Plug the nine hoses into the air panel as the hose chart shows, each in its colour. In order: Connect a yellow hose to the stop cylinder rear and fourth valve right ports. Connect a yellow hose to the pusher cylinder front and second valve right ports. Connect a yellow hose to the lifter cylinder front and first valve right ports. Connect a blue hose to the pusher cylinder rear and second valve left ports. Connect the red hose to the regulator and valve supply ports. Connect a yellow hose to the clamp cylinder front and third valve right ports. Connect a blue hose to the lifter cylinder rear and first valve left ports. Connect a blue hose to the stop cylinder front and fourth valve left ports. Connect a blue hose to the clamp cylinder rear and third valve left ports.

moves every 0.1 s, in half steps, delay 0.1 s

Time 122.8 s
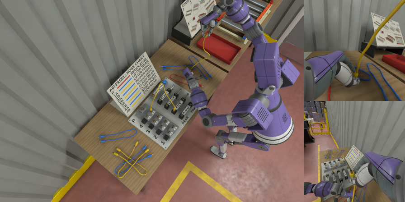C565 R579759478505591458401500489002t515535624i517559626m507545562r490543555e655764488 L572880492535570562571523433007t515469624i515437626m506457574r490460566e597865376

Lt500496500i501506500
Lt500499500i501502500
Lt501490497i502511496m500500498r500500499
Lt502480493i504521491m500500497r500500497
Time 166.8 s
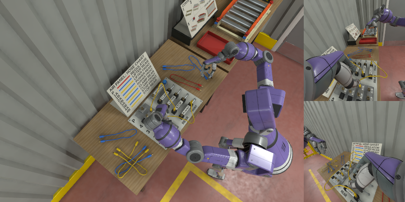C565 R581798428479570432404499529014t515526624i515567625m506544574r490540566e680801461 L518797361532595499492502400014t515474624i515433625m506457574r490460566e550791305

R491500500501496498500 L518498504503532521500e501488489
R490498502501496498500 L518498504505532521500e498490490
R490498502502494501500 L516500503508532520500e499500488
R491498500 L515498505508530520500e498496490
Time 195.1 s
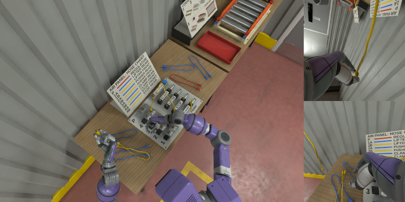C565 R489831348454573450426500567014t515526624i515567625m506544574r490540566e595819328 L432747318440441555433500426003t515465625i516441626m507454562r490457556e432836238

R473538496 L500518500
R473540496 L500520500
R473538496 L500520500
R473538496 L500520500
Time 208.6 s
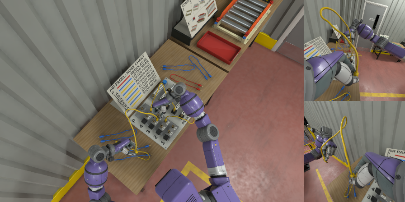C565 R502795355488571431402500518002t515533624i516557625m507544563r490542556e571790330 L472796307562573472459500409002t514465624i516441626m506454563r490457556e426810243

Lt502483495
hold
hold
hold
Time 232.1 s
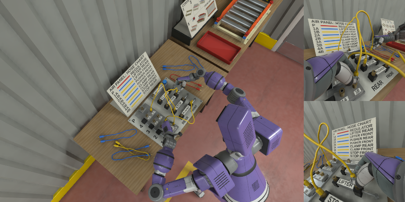C565 R540860436461567437414498551002t515534624i516557625m507545562r490543556e634827405 L530861369547578541559506420003t515466625i516442625m506454563r490457556e502832256

hold
hold
hold
hold
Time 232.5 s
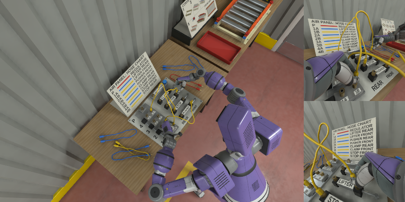C565 R540860436461567437414498551002t516534624i516557625m507545562r490543556e634827405 L530861369547578541559506420003t515466625i516442625m506454563r490457556e502832256

hold
hold
hold
hold
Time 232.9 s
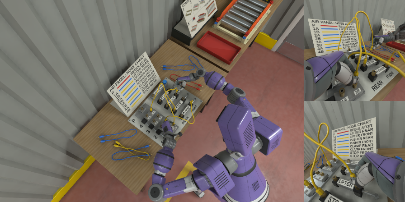C565 R540860436461567437414498551002t516534624i516557625m507545562r490543556e634827405 L530861369547578541559506420003t515466625i516442625m506454563r490457556e502832256

hold
hold
hold
hold
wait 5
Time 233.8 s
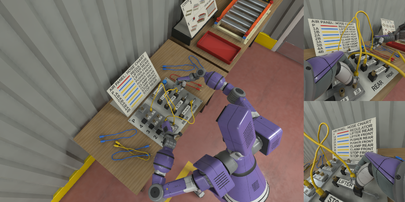C565 R540860436461567437414498551002t516534624i516557625m507545562r490543556e634827405 L530861369547578541559506420003t515466625i516442625m506454563r490457556e502832256

hold
hold
hold
hold
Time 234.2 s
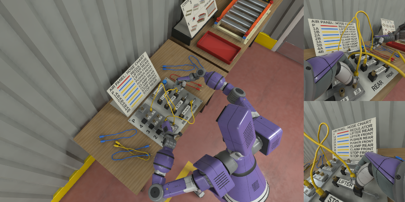C565 R540860436461567437414498551002t516534624i516557625m507545562r490543556e634827405 L530861369547578541559506420003t515466625i516442625m506454563r490457556e502832256

hold
hold
hold
hold
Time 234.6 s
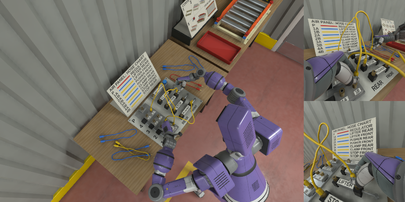C565 R540860436461567437414498551002t516534624i516557625m507545562r490543556e634827405 L530861369547578541559506420003t515466625i516442625m506454563r490457556e502832256

hold
hold
hold
hold
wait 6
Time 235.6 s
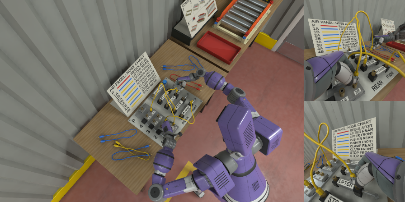C565 R540860436461567437414498551002t516534624i516557625m507545562r490543556e634827405 L530861369547578541559506420003t515466625i516442625m506454563r490457556e502832256

hold
hold
hold
hold
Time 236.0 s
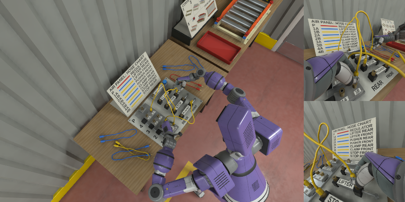C565 R540860436461567437414498551002t516534624i516557625m507545562r490543556e634827405 L530861369547578541559506420003t515466625i516442625m506454563r490457556e502832256

hold
hold
hold
hold
hold
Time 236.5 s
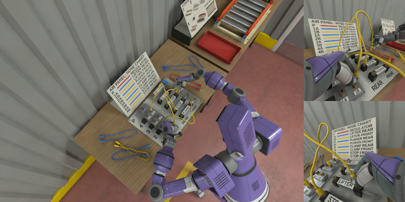C565 R540860436461567437414498551002t516534624i516557625m507545562r490543556e634827405 L530861369547578541559506420003t515466625i516442625m506454563r490457556e502832256

hold
hold
hold
hold
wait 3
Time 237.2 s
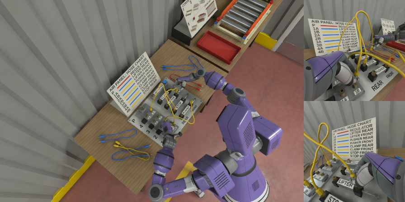C565 R540860436461567437414498551002t516534624i516557625m507545562r490543556e634827405 L530861369547578541559506420003t515466625i516442625m506454563r490457556e502832256

hold
hold
hold
hold
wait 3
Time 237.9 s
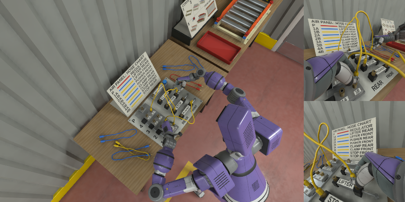C565 R540860436461567437414498551002t516534624i516557625m507545562r490543556e634827405 L530861369547578541559506420003t515466625i516442625m506454563r490457556e502832256

hold
R500504500497500501500 L500502500
R502508501495500502500 L500506500498500499500
R501514503493500505500 L500512500497500496500
R499516502490500506500 L500514500
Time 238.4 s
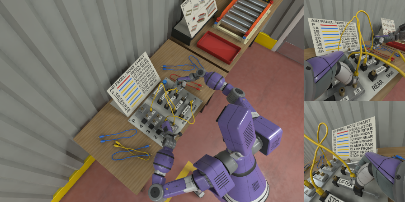C565 R540861437460565436414498551002t516534624i516557625m507545562r490543556e634827405 L530862369548578540559505420003t515466625i516442625m506454563r490457556e502832256

R499516502 L500514500499500497500
R500512500496500503500 L500512500
R500510500 L500510500
R500510500 L500510500
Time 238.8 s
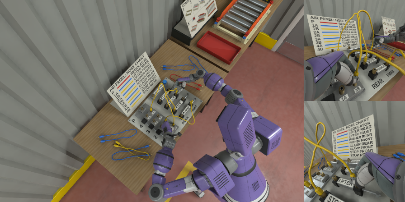C565 R540864437458561433414498552002t516534624i516557625m507545562r490543556e631829404 L530865369549578540559504420003t515466625i516442625m506454563r490457556e502833256

R500506500
R500506500 L500506500t500483494
Rt503525489 Lt500479492i504520492
Lt500476491i504523490
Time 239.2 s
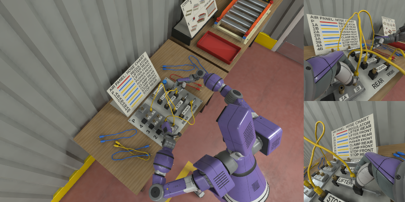C565 R540865437458561433414498552002t516534624i516557625m507545562r490543556e630829403 L530865369549577540560504420003t516466625i516442625m506454563r490457556e503833256

Lt501473489i504526488
Lt503470487i502529485
Lt505467484i503531483
Lt507466483i506532482
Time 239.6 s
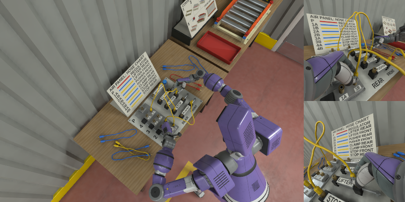C565 R540865437458561433414498552002t516534623i516557625m507545562r490543556e630830403 L530866369549578540560504420001t513464624i517443625m506454563r490457556e503833256

hold
hold
hold
hold
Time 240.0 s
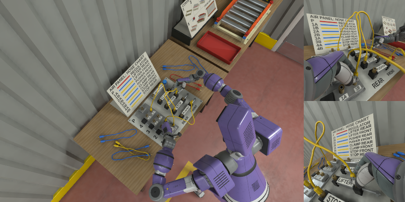C565 R540865437458561433414498552002t516534623i516557625m507545562r490543556e630830403 L530866369549578540560504420001t513465624i516443625m506454563r490457556e503833256

hold
R500506500t502526489i505475488 L500506500t507466484i507531483
R500510500t502527488i505474487 L500508500t507467485i506530484
R500512500 L500512500
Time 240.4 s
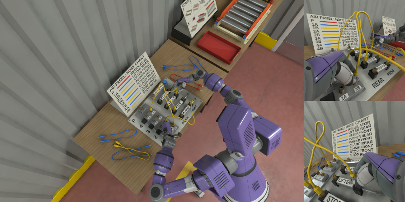C565 R540865437458561433414497552002t516534623i516557625m507545562r490543556e630830403 L530866369549578540560504420002t514465624i516443625m506454563r490457556e503833256

R500514500 L500512500t505468486i506529486
R500514500 L500512500
L500510500498500499500
Lt504470486i506528485
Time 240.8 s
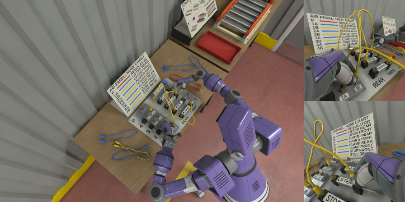C565 R540867437458561433414498552002t516534623i517557625m507545562r490543556e629830403 L530867369549577540560504420002t516465625i516442625m506454563r490457556e503834256

hold
Li506529486
Li506528486
Rt501521492i503479491 Lt502477491i504522491
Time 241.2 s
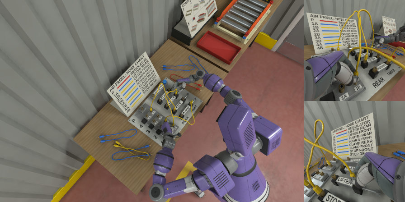C565 R540867437458561433414498552002t516534623i517557625m507545562r490543556e629830403 L530867369549577540560504420002t516465624i516442625m506454563r490457556e503834256

R500502500t500507498i501493498 L500502500t500492498i501508498
R500500500t500499500i499500500 L500498500t500501500i500500499
R500498500t500499500i499501500 L502496501t500502500i500499500
R500496500t500499500i499502500 Lt500502500i500499500
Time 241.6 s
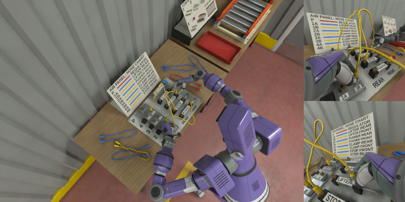C565 R540867437458561433414498552004t516532624i517559626m507545562r490543556e630830403 L530867369549578540560504420004t515467625i516440625m506454563r490457556e503834256

R500496500t500498500i500502500 L500496500t500502500i499499500
R500494500t500497499i499503499 L500492500t500505499i499496499m500500502r500501502
R500486500498500499500 L500484500498500499500i499495499m500502506r500502505
R500478500t500499500i500503500m500499503r500499503 L502476501497500496500t500503500m500501504r500501505
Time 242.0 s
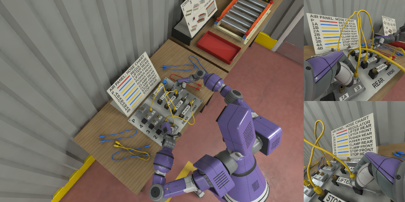C565 R540866437458561433414498552008t516530623i516561625m507545562r490543556e630830403 L530866369549578540560503420009t515470624i515437625m506454564r490457557e503833256

R501474498498500499500t499500501i499503500m500500504r500498506 L502472501497500496500i500499500m500501507r500501505
R503478499499500497500t499500501m500499508r500497507e513486509 L502474501496500498500m500499504r500501505
R503486499i499501500m500499504r500498506 L500484500t500499500
Rm500500503r500499504 Lm500500502r500501503
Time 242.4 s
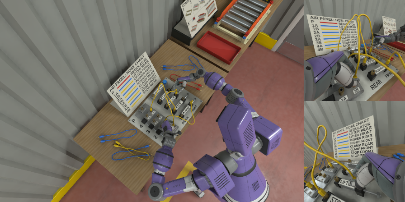C565 R540861436459561432414500552010t515529624i515565625m507544568r490540562e632828404 L530860369550578538560500420012t515472625i515435625m506456571r490459564e502832257

Rm500500502 Lm500500502
Rr500500502
R500500500t500502500i500498500m499500505 Lt500497500m500501502r500500501
Rt499504500i500495500 Lt500495500i500503501m500501502
hold
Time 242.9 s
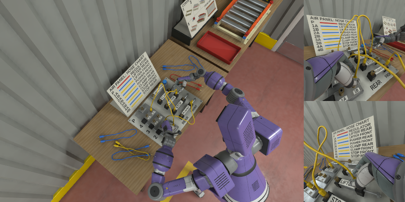C565 R540860436459561432414500552009t515530624i515564625m506544572r490540566e633827405 L530860369550578538560500420010t515470624i515435625m506456573r490460566e501831258

Rt500504500i501495500m500500501 Lt500495500i500504500
Rt500504500i500495500 Lt500496500i501507500
Ri500495500 Lt500496500
Rt500503500i500495500 Lt500496500i501506500
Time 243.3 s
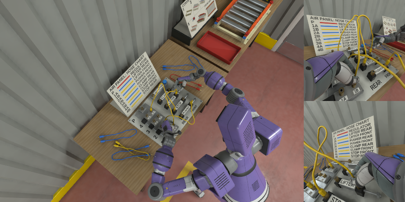C565 R540860436459561432414500552001t515535624i516558626m506544574r490540566e633827405 L530860369550578538560500420001t515465624i516440626m506457574r490460566e501831258

Rt500504500i501495500 Lt500496500i501507500
Ri501494499 Lt500496500i501507499
Rt500504500i501494499 Lt500494500i501507499
Rt500506500i501493499 Lt499492499i500504499
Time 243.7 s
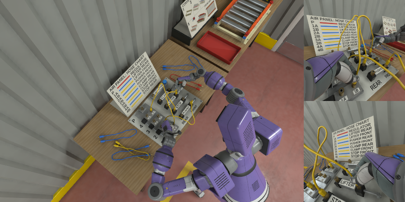C565 R540860436459561432414500552000t515537625i516555626m506544574r490540566e633827405 L530860369550578538560500420000t516463625i517445626m506457574r490460566e501831258

Ri500498500 Lt500492498i501508498
Rt500508499 Lt501481493i503520493m500500498r500500498
Rt500510497i501491497 Lt503471487i506529486m500500497r500500497
Rt502520492i504479492m500500497r500500498 Lt503467485i506532484m500500497
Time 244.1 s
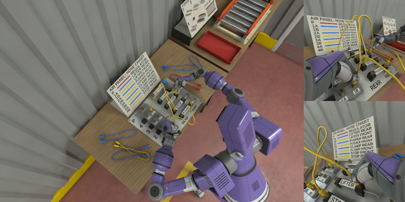C565 R541860436459561432414500552000t515538626i516555627m506544574r490540566e633827405 L530860369550578538560501420000t516462626i517446626m506457573r490460565e501831258

Rt503530486i506469485r500500497 Lm500500497r500500497
Rt504532485i507467484m500500497 Lt503467485m500500497r500500497
Rm500500497r500500497 Lm500500497
R498504499m500500497r500500497 L500504500m500500497r500500497
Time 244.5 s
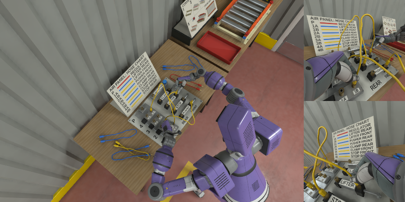C565 R541860436459561432414500552000t515537626i516553626m506544571r490540563e633827405 L530860369550578538560500420000t516462626i516446626m506457569r490460561e501831258

Rm500500497 Lm500500497
R500506500m500500497r500500497 L500506500m500500497r500499497
R500510500m500500497 L500510500m500500497r500499497
R500516500m500500497r500501497 L500516500m500500497
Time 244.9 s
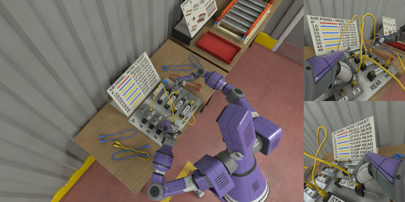C565 R540860437459561432414500552000t515537626i516553626m506544567r490540560e632827405 L530860369550578538560501420000t516462626i516446626m506456566r490459558e501831258

R499520502m500500497 L498520499m500499498r500499498
R501524503r500501498 L496524498
R501530503m500501498r500501498 L494528499m500499499r500498499
R500534504 L494532499
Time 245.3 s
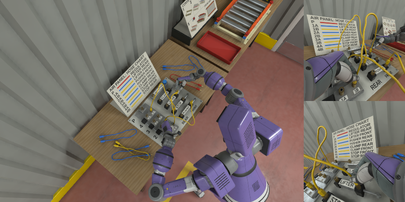C565 R540861437458560432414499551000t515537626i516553626m506544564r490541557e631827404 L530861368551577539560501420000t516462626i517446626m506456563r490458556e502832257

R500538504r500501499 L496534500
R502540505r500502499 L496532503
R501538503 L497530501
L497530501
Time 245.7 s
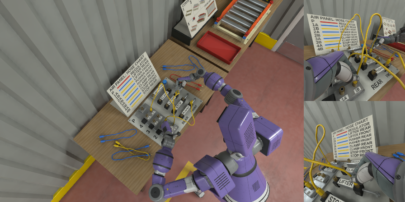C565 R541863437458560432414498552000t516537626i517552626m506545563r490543556e629828404 L530863368551577539559502420000t516462626i517446626m506455563r490456555e502832257

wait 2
R500528500500500496500t503533485 L497528501t503468485
R500526500t502524490i504479491m500499502r500499503 L497526501t501477490i503522490m500500502r500501502
R500522500t500505496i500499498m500500506r500499505 L497522501t500496496i500501498m500502507r500501505
R500518500t499492498i498515500m500499510r500497509 L500516500496500498500t499509499i498487500m500501507r500504508
R500512500501500498500t499490499i498518500m500499509r500498508 L500510500t498512499i497487499m500500506r500502507
